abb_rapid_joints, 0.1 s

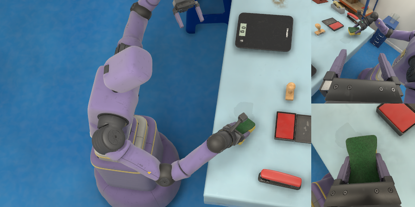R joints 61 17 -33 89 -123 76 -19, 504 -1 793, 39 62 -68, 85 -53 0, 49. L joints -4 72 67 101 -41 92 -26, 294 300 1019, 47 -83 -31, -83 -53 17, 68. Torso joints 180. Camera 562 -723 2567, -20 40 -90, 98 18 -13
T_ROB_R: MoveAbsJ [60.6,17.0,-33.0,88.6,-122.7,76.1,-19.0], vmax, fine, tool0;
T_ROB_R: g_MoveTo 49.5;
T_ROB_L: MoveAbsJ [-4.0,72.5,66.9,100.5,-40.7,91.6,-26.0], vmax, fine, tool0;
T_ROB_L: g_MoveTo 68.0;
Set_torso [180.1];

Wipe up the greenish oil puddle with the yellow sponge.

T_ROB_R: MoveAbsJ [58.9,19.7,-31.9,91.7,-120.9,76.9,-19.5], vmax, fine, tool0;
T_ROB_R: g_MoveTo 46.3;
T_ROB_L: MoveAbsJ [-4.0,72.5,66.9,100.6,-40.7,91.6,-25.9], vmax, fine, tool0;
